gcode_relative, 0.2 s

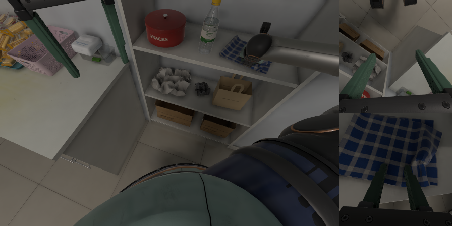R 422 -561 869, 39 -59 -71, -83 -55 0, 35. L 348 0 1110, 0 0 -100, 0 100 0, 80. Head -25 59. Camera 101 -28 1286, 46 -21 -86, -42 -91 0

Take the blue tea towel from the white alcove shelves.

T1 G91 G1 X-0.1 Y0.2 Z0.3 A0.0 B0.0 C0.0 S31.8
